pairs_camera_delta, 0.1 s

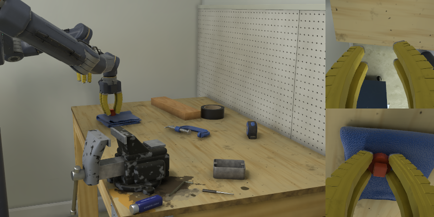R -241 21 1994, 2 96 27, 88 -15 45, 22. L -400 -141 2146, 0 97 24, 49 21 -84, 43. Camera 531, -1 -97 -24

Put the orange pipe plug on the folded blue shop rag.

R: position x=+1 y=+7 z=+3 rotation rx=+0.2 ry=+0.0 rz=-0.1 grip=-6 | L: position x=+0 y=+0 z=+0 rotation rx=+0.0 ry=+0.0 rz=+0.0 grip=-1
